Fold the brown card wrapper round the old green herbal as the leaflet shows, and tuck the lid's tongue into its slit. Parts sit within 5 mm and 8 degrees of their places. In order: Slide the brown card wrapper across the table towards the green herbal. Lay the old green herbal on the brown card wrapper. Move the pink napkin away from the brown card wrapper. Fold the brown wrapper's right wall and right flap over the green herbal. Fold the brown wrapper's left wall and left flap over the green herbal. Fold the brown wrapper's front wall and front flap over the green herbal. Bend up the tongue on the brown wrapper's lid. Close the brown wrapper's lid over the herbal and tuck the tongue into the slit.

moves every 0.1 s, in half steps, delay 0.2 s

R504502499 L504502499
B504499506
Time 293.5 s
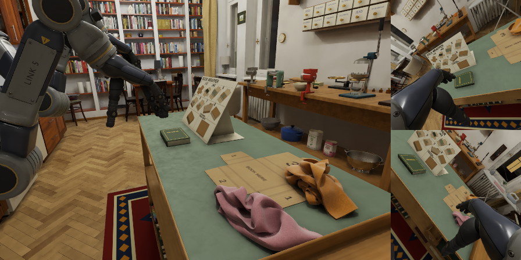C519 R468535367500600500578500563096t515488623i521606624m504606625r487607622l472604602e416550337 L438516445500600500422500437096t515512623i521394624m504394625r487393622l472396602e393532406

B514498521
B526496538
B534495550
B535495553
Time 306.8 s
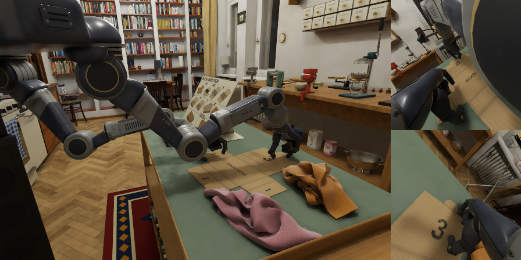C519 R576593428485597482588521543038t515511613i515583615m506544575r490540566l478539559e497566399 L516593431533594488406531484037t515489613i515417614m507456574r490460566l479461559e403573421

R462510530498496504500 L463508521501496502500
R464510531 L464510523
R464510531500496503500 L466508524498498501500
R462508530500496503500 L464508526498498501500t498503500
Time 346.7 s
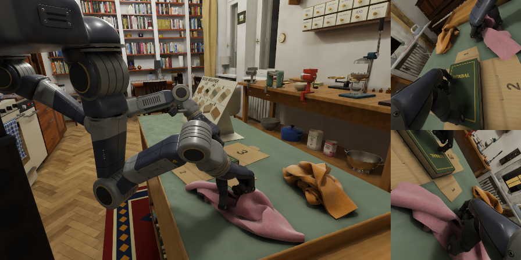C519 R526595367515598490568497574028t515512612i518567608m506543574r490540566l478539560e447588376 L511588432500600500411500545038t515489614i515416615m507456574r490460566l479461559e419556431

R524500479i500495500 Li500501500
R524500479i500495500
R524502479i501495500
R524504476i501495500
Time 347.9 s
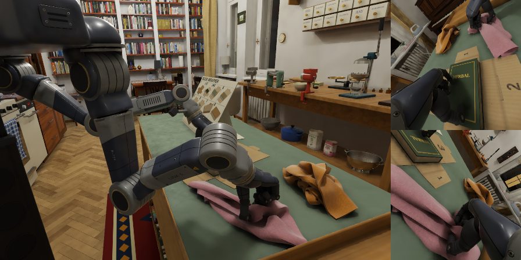C519 R537594356515598491568496574021t515511613i519550608m506543574r490540566l478539560e460587369 L511588432500600500411500545038t515489613i515417614m507456574r490460566l479461559e419556430

Rt500509496i501495497
Rt500507497m500500497r500500497
Rt501508496i501495497m500500497r500500497l501500497
Rm500500497r500500497 Lt501499501
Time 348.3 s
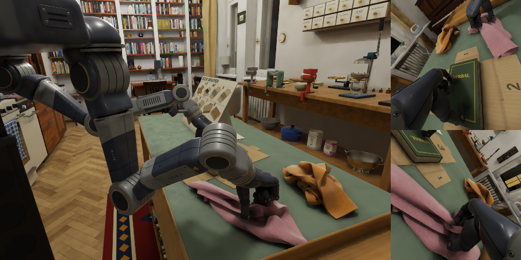C519 R537594356515598491568496574011t516519609i520547606m506543572r490540564l479539557e460587369 L511588432500600500411500545038t515489613i515417614m507456574r490460566l479461559e418556430

Rt501505498m500500497r500500497 Li500502500
Rm500500497r500500497l500500498
Rt500502499m500500497l500500498
Rm500500497r500501498
Rl500501498
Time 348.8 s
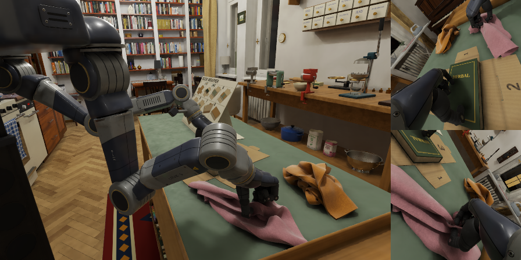C519 R537594356515598491568496574002t517526606i521543603m506543567r491540560l479539554e460587369 L511589432500600500411500545037t515489613i515418614m507456574r490460566l479461559e418556430

Rm500501498r499501498
Rr499501499 Li500500501
R509506495r499501499l500501499
R517506483m500501499r500502499
R522506476
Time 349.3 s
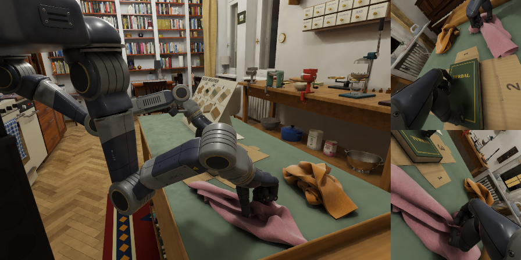C519 R537594356515598491568496574002t517527605i521543604m506544564r490541557l479540552e460587369 L511589432500600500411500545037t515489613i515418614m507456574r490460566l479461559e419556430

R523506475l500501500
R523506475r500501499
R523504475 Li501500500
R517504483 Lt499501501
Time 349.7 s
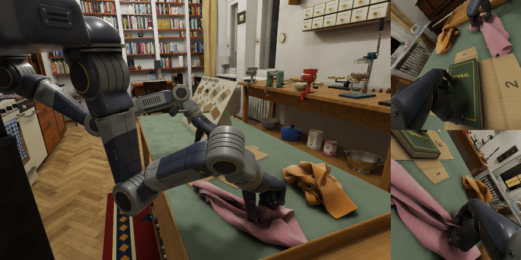C519 R540594352515599491568496574002t517527605i521544604m506545563r490542556l478541551e464586367 L511588432500600500411500545036t516488613i515417615m507456574r490460566l479461559e418556430

Lt499502501
hold
hold
Rt499503499i500498499 L501518502
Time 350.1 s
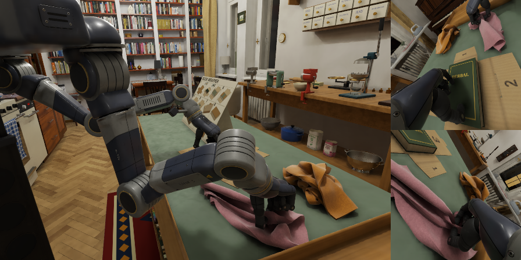C519 R543594348515598491568496574002t518527605i521543604m506545563r490543556l478542551e467585365 L511588432500600500411500545036t516487613i515417614m507456574r490460566l479461559e418556430

R506504498t500505499i501496498 L501520502t498503501
R509496495 Li500500499
R511488491t500505498
R512486487 Lt498504501
R512486487t499505497i501495496 L501520504i500500501
R514484485
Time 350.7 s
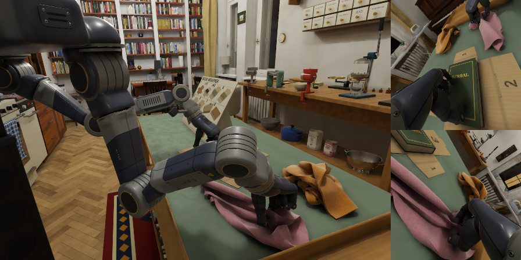C519 R543593348515598491568496574001t519529606i520544605m506545563r490543556l478542551e469585364 L511589431500600500411500545036t516488613i515417614m507456574r490460566l479461559e419556430

R512484487 Lt498504501
R509490489
hold
R507502496
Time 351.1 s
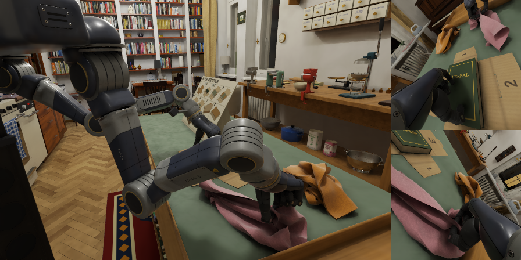C519 R545588345515598491568496574000t520531606i520546605m506545563r490543556l478542551e472583361 L511589431500600500411500545036t515488613i515418614m507456574r490460566l479461559e419556430

Li499499501
Lt497503501
Lt497503500
Lt497503500
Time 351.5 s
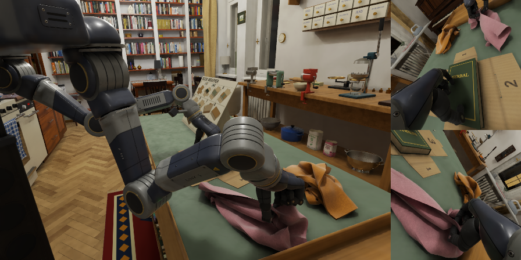C519 R545588345515598491568496574000t520531606i520546605m506545563r490543556l478542551e473583361 L511589431500600500411500545036t515488613i515418614m507456574r490460566l479461559e418556430

L501520504
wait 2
Lt499501500i500498501
Re512498511
Re522498523
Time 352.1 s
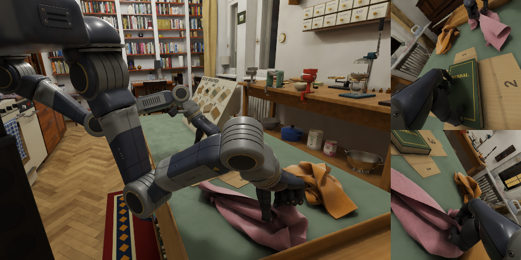C519 R545588345515598491568496574000t520531606i520546605m506545563r490543556l478542551e472583361 L511589431501600499411501545038t513490612i515418614m507456574r490460566l479461559e418556430

Re526496527 Lt500500501
Re528494529 Lt500499500
Re528492529
Re529490530 Lt500499500
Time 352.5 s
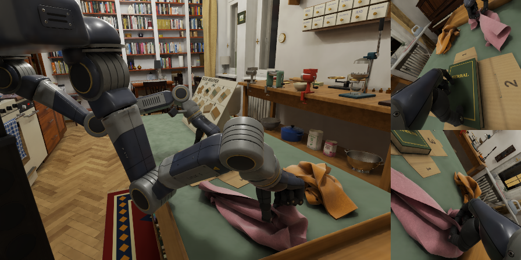C519 R545588345515598491568496574000t520531606i520546605m506545563r490543556l478542551e476583366 L511589431501600499411501545038t513490612i515417614m507456574r490460566l479461559e418556430

Re530488532 Lt501499500
Re533486532
Re534482534
Re537480534 Lt501500500
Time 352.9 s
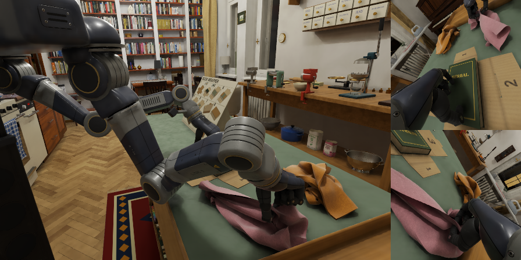C519 R545588345515598491568496574000t520531606i520546605m506545563r490543556l478542551e481581373 L511589431501600499411501545037t513489612i515417614m507456574r490460566l479461559e418556430

Re539476535
R507504496e541472536 Lt501500500i498498502
Re541468536
Re543464534 Lt501500500
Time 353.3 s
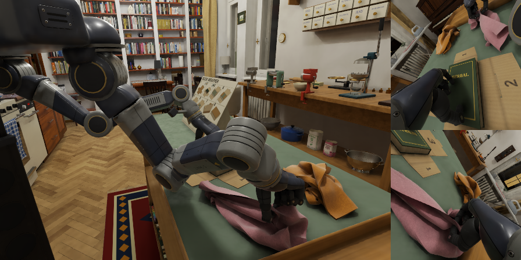C519 R545588345515598491568496574000t520531606i520546605m506545563r490543556l478542551e488578381 L511589431501600499411501545036t514488612i516417614m507456574r490460566l479461559e418557430

Re543460534 Lt501500501
Re544456533 Lt501501502
Re545452530
Re545448527
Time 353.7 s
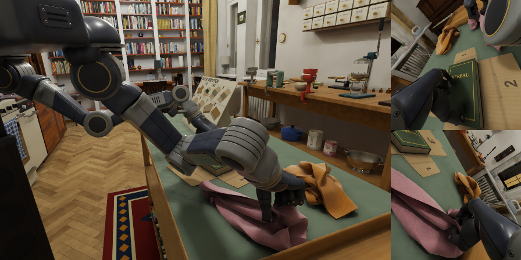C519 R545588345515598491568496573000t520531606i520546605m506545563r490543556l478542551e496570390 L511589431501600499411502546036t515488612i515418614m507456574r490460566l479461559e418557430

Re543444526 Lt500502501
Re542440522 Lt500502501
Re540436518 Li500497501
Re539432514 Lt500503501
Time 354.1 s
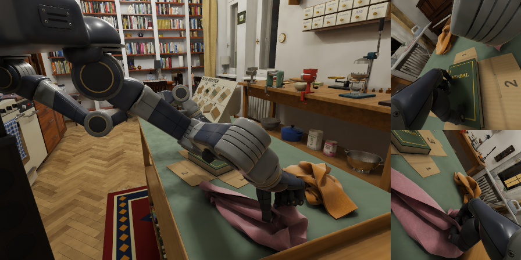C519 R545588345515598491568496573000t520531606i520546605m506545563r490543556l478542551e505560397 L511588431501600499411501545036t515488613i515417615m507456574r490460566l479461559e418556430

Re538430510
Re536426505
Re534422502
Re531418497 Lt499504501
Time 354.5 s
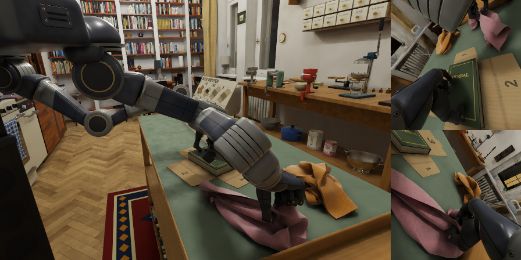C519 R545588345515598491568496573000t520531606i520546605m506545563r490543556l478542551e512546401 L511588431501600499411501545036t515488613i515417615m507456574r490460566l479461559e418556430

Re528418492 Li499497500
R506498498e522422489
R500480503498502501500e511438498 Lt499505502
R495460510498504501500
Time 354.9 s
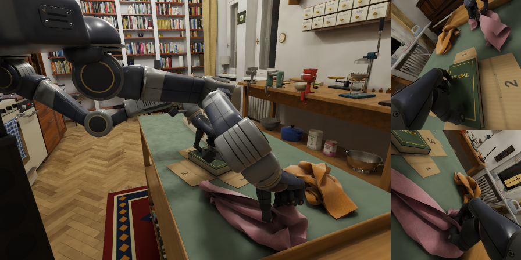C519 R545588345515598491568496573000t520531606i520546605m506545563r490543556l478542551e519529401 L511588431501600499411501545036t515488613i515417615m507456574r490460566l479461559e418556430

R490446516498506501500 Li500497501
R484438519500506503500
R481436524501506502500e491450526
R480438528500506500500e487422527
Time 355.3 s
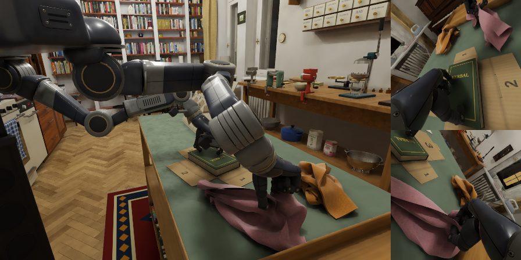C519 R543580347515598490570497571000t520531606i520546605m506545563r490543556l478542551e519519404 L511588431500600500411500545037t515488613i514416614m507456574r490460566l479461559e419556430

R476440531500506500500e480406528 Lt499505501
R475442532501506502500e474420528 Li501499500
R475446532500506503500e469448532
R476456531500504503500e471464533
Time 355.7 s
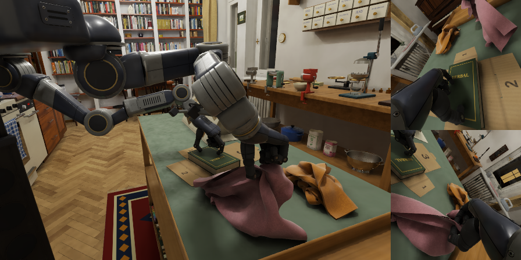C519 R537566353515598490573496568000t520531606i520546605m506545563r490543556l478542551e515505411 L512588431500600500411500545037t515489613i515416615m507456574r490460566l479461559e418556430

R486476520 Lt499505501
Li500500501
hold
Li500501500
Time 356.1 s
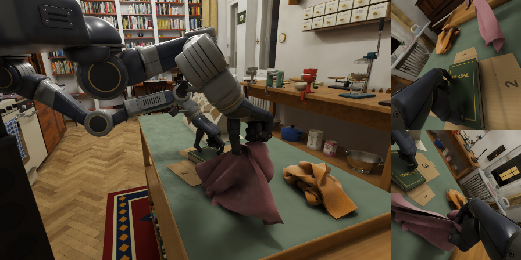C519 R532556359514598489575497566000t520531606i520546605m506545563r490543556l478542551e509497418 L511588431500600500411500545038t515488613i515416614m507456574r490460566l479461559e419556430

hold
Lt499504500
Li500501500
hold
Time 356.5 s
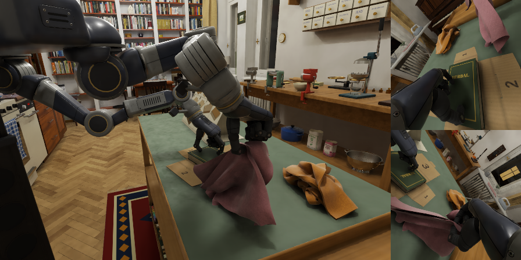C519 R532556359514598489575497566000t520531606i520546605m506545563r490543556l478542551e509497418 L512588431500600500411500545038t515489613i515416614m507456574r490460566l479461559e419556430

Lt499504501
hold
Li500502501
Lt498503500
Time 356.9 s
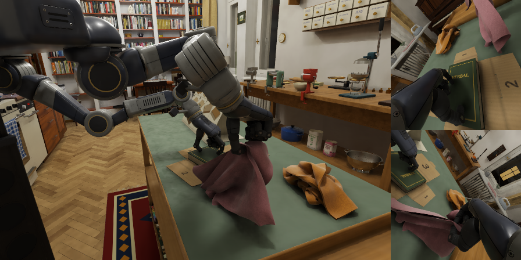C519 R532556359514599489575497566000t520531606i520546606m506545563r490543556l478542551e509497418 L512589431500600500411501545038t515489612i515416614m507456574r490460566l479461559e418556430

hold
hold
Lt499501500
Lt500501500
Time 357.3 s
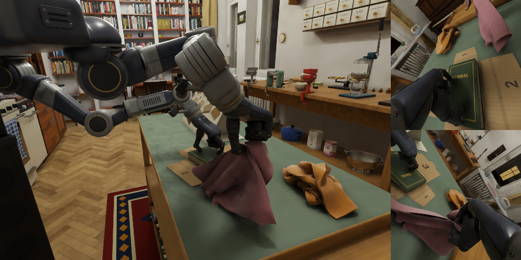C519 R532556359514599489575497566000t520531606i520546605m506545563r490543556l478542551e509497418 L512589431501600500411501545039t514490612i515416614m507456574r490460566l479461559e418556430

hold
Li500503501
Lt500502500
hold
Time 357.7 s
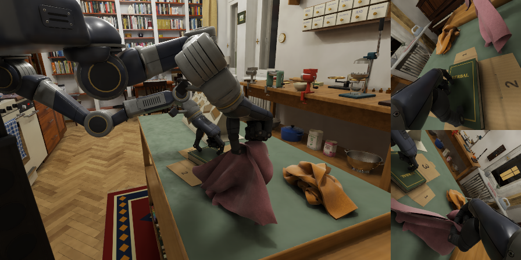C519 R531556359514599489575497566000t520531606i520546605m506545563r490543556l478542551e509497418 L512589431501600499411501545039t514491612i515416614m507456574r490460566l479461559e418556430

Li501503501
Lt501501501
hold
hold
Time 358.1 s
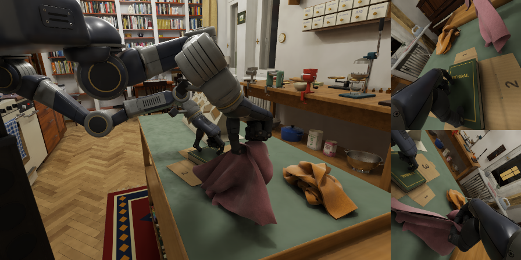C519 R532556359514599489575497566000t520531606i520546605m506545563r490543556l478542551e509497418 L512589431501600499411502545040t514492612i515417614m507456574r490460566l479461559e418557430

Li500503501
hold
R507508496e503492492
R517538486500494500500e518488469
